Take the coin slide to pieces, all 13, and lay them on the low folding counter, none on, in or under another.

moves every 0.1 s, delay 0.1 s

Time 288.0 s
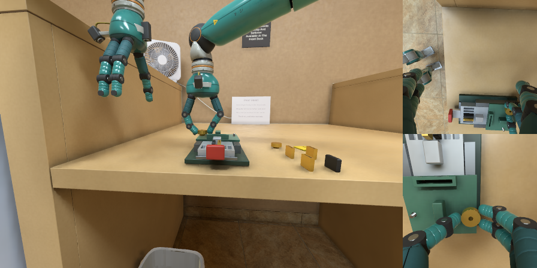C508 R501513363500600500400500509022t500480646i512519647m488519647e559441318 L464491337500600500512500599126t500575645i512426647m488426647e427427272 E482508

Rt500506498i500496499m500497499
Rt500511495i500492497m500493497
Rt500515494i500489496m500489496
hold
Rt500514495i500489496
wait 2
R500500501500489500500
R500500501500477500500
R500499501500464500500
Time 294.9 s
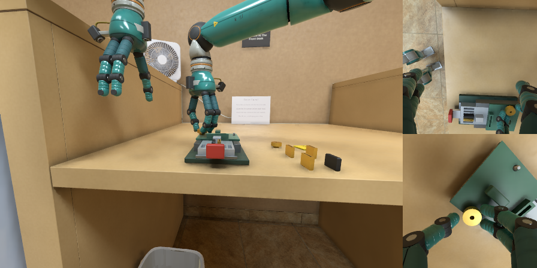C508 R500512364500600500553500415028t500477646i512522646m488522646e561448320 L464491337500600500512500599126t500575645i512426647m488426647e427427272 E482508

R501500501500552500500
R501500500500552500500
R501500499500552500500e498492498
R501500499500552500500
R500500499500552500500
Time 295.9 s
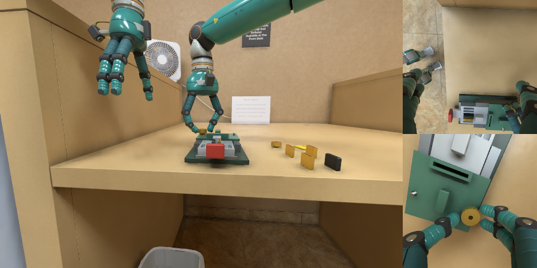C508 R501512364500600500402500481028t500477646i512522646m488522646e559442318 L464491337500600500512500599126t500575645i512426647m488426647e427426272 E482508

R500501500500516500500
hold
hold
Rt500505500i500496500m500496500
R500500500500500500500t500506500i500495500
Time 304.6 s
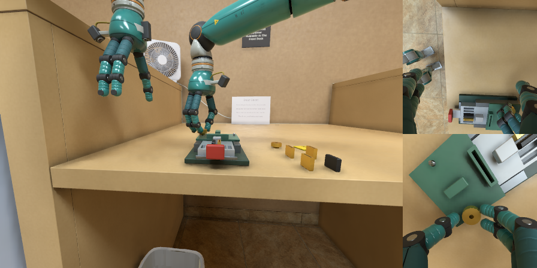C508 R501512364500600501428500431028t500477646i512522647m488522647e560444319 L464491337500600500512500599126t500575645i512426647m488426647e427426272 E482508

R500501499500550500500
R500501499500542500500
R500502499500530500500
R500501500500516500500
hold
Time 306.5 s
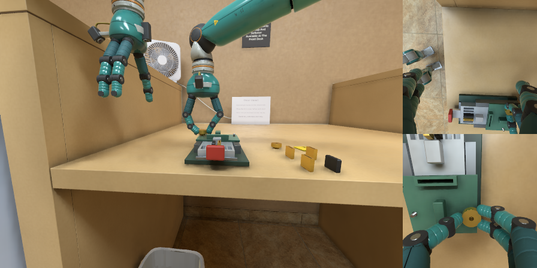C508 R501513363500600500400500509017t500482645i512518646m488517646e559442318 L464491337500600500512500599126t500575645i512426647m488426647e427427272 E482508

R500499500500477500500
R499499500500463500500
R499499501500453500500t500510497i500492498m500494498
R499499501500449500500
R499499501500448500500t500511495i500491497m500493497
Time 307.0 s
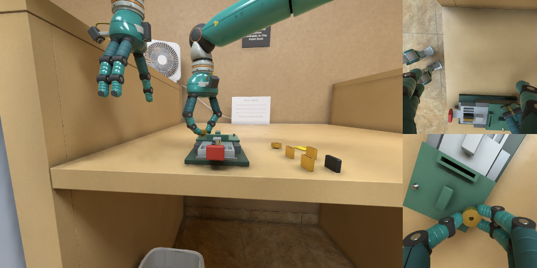C508 R501513364500600500413500451018t500482645i512518646m488517646e560444319 L464491337500600500512500599126t500575645i512426647m488426647e427427272 E482508

R499499500500448500500t500513494i500489496m500492497e500503501
R499499500500448500500t500514494i500488496m500491497
R499499500500447500500
R499499500500448500500
R499499500500448500500
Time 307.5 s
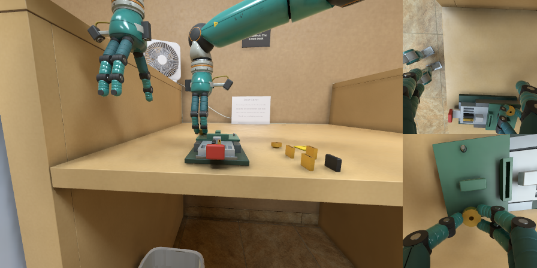C508 R500513364500600500492500400017t500483645i512518646m488517646e560446320 L464491337500600500512500599126t500575645i512426647m488426647e427426272 E482508

R499499500500448500500
R499499500500448500500
R499499500501448500500e501501500
R499499500501447500500
R500499500500448500500
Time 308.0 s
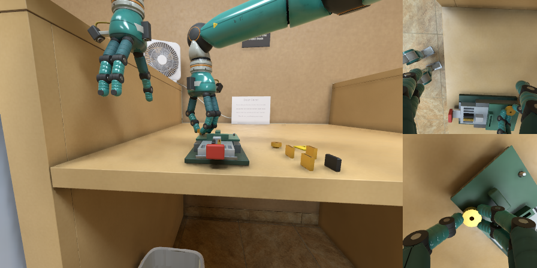C508 R500513364500600500577500437017t500483645i512518647m488517646e560449321 L464491337500600500512500599126t500575645i512426647m488426647e427426272 E482508

R500499500500448500500
R500499500500448501500
R500498500500448501500
R500498500500448500500e500500500
R500499500500448500500
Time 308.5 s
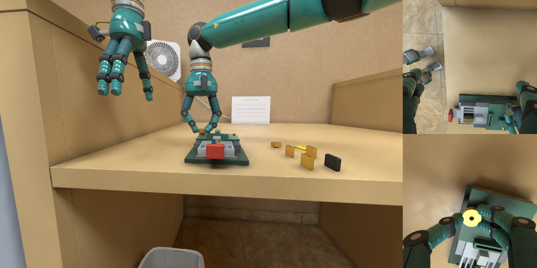C508 R500512363500600500596500528017t500483645i512518647m488517646e562452321 L464491337500600500512500599126t500575645i512426647m488426647e427426272 E482508

R500498500500448500500
R500498500500447501500
R500498500500448501500
R500498500500448500500
R500498501500448500500
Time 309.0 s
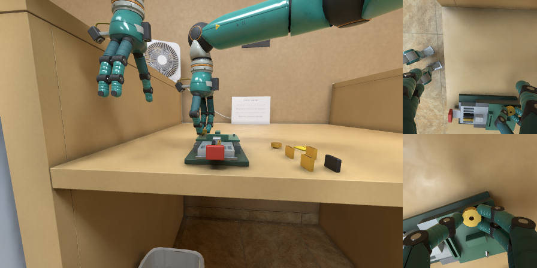C508 R500513363500600500531500595017t500483645i512518647m488517646e562454321 L464491337500600500512500599126t500575645i512426647m488426647e427427272 E482508

R500498501500448501500e501500500
R500498501500449501500
R500498500500458500500
R499498500500470500500
R499498500500484500500
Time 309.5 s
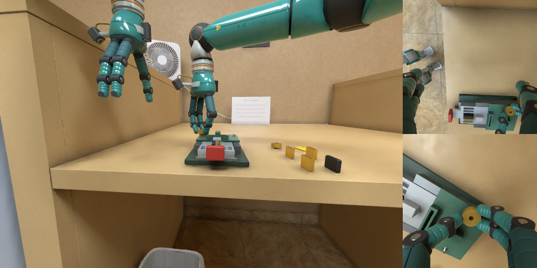C508 R501513363500600500448500585017t500483645i512517647m488516646e563455322 L464492337500600500512500599126t500575645i512426647m488426647e427427272 E482508

hold
R499498500500499500500
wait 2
Rt500511496i500491497m500493498
Rt500504499i500497499m500498499
Rt500499500i500501500m500501500
Rt500498500i500502500m500502500
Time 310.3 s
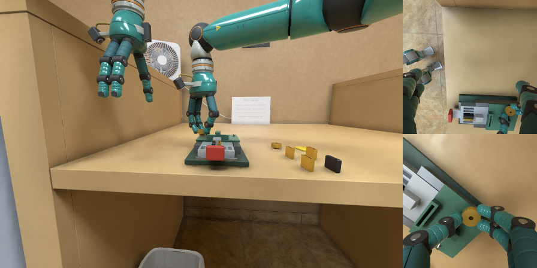C508 R501513363500600500440500580019t500481646i512518647m488517646e563456322 L464492337500600500512500599126t500575645i512426647m488426647e427427272 E482508

Rt500497499i500503500m500503500
Ri500504500m500503500
Ri500503500
Rt500499500m500502500
R501501500500502500500
R500500500500511500500t500499501m500501500
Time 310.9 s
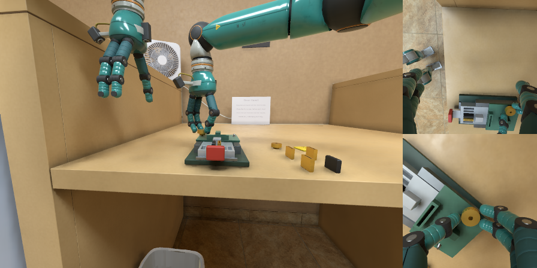C508 R501512363500600500440500580026t500478645i512522647m488521647e563456322 L464492337500600500512500599126t500575645i512426647m488426647e427427272 E482508

R500499500500522500500m500501500
R499499499500536500500t500499500
R499499499500547500500
R499500500500551500500e499494499
R499500500500552500500
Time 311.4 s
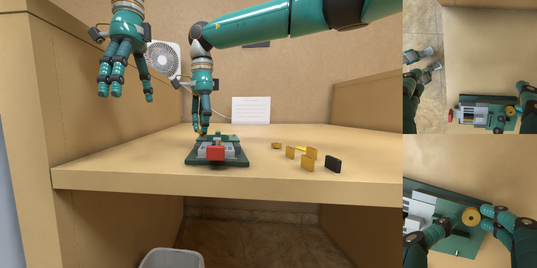C508 R500512363500600500487500599028t500477645i512522647m488522647e563455322 L464492337500600500512500599126t500575645i512426647m488426647e427427272 E482508

R500500500500552500500
R499499501500552500500
R499500501500552500500
R499500500500552500500
R500500500500552500500e498494499 Le500500500
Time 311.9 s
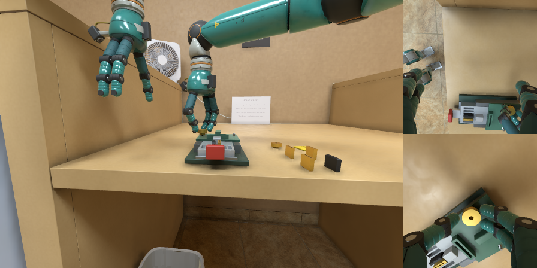C508 R500512363500600500574500567028t500477645i512522647m488522647e562453321 L464491337500600500512500599126t500575645i512426647m488426647e427426272 E482508

R500500501500552500500
R500500501500552500500
R500500501500552500500
R500499502500552500500
R500500501500553500500e498493498
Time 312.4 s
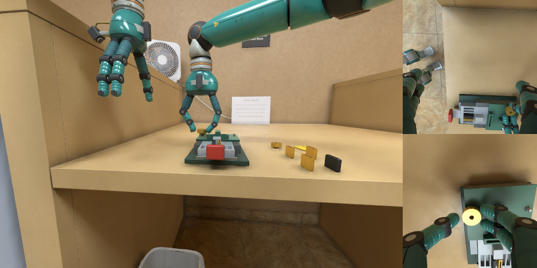C508 R500512363500600500597500477028t500477645i512522647m488522647e561450321 L464491337500600500512500599126t500575645i512426647m488426647e427426272 E482508

R501500501500553500500
R501500501500552500500
R501500501500552500500
R501501500500552500500
R500500500500552500500
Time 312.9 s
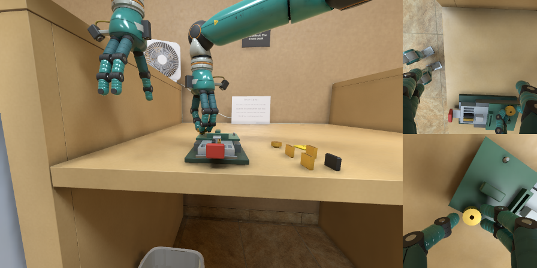C508 R500511364500600500535500406028t500477645i512522647m488522647e561447320 L464491337500600500512500599126t500575645i512426647m488426647e427426272 E482508

R501499500500552500500
R501500500500552500500e498492498
R502500499500552500500
R500500499500552500500
R501502499499552500500
